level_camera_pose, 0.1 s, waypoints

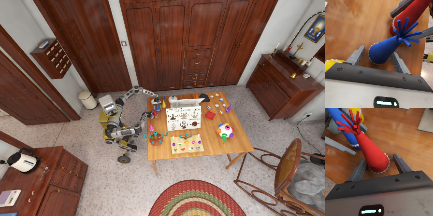R -161 1497 1124, 56 70 45, 63 0 -78, 78. L -128 1497 1223, 9 79 -61, -99 0 -15, 78. Base. Camera 1517, -3 77 64, 100 4 0
R460874531556570545563500422078 L468874556509579439401500485078 B500500500

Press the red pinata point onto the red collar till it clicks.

B500500499
